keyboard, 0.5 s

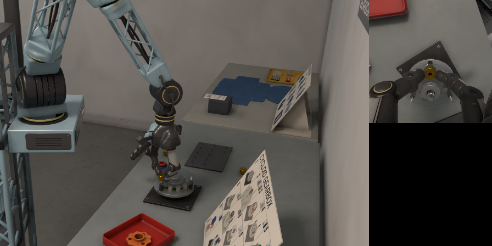R -36 688 1274, 0 100 0, -63 0 77, 17, tips 0 -22 175, 30 125 156, 0 18 177, -30 125 157. Camera 792, 2 37 93, 100 -5 0

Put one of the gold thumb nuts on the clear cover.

> d1 r1 s2 e54 x15
